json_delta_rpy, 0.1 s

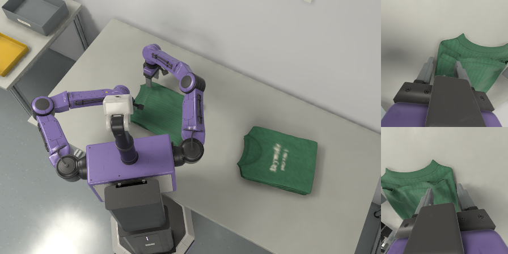R 609 -126 862, -10 8 -99, 78 -61 -13, 59. L 432 13 862, 10 -7 -99, 78 -61 12, 52. Base. Camera -557 -136 2582, 45 -8 -89, -16 -99 1

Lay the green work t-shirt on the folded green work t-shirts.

{"right": {"position": {"x": -0.1, "y": 0.3, "z": -1.1}}, "left": {"position": {"x": -0.4, "y": -0.2, "z": -1.0}}}
